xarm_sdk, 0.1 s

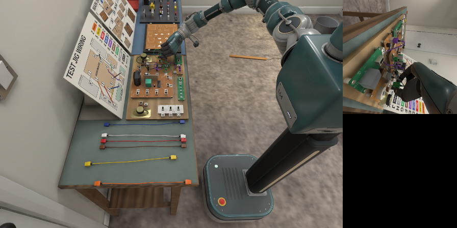R 481 -499 847, 84 -2 -55, 9 99 10, 4, tips 15 33 124, 18 58 126, 7 45 63, -10 43 56, -22 42 51. Base. Camera 455 369 1550, -3 -57 -82, -100 3 1
arm.set_servo_cartesian([481.0, -498.8, 846.8, 170.2, 56.1, 166.7])
arm.set_gripper_position(31)
arm.move_thumb(15.1, 32.9, 124.0)
arm.move_index(17.6, 58.1, 125.5)
arm.move_middle(6.5, 44.7, 63.0)
arm.move_ring(-9.8, 42.9, 55.7)
arm.move_little(-21.8, 41.8, 51.0)
base.move(0.0, 0.0, 0.0)

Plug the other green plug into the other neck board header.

arm.set_servo_cartesian([481.8, -496.3, 841.8, 170.2, 56.1, 166.8])
arm.set_gripper_position(0)
arm.move_thumb(17.3, 48.8, 118.9)
arm.move_index(19.1, 41.6, 119.2)
arm.move_middle(6.5, 44.8, 63.0)
arm.move_ring(-9.9, 43.1, 55.3)
arm.move_little(-21.2, 41.4, 51.3)
base.move(0.0, 0.1, 0.0)
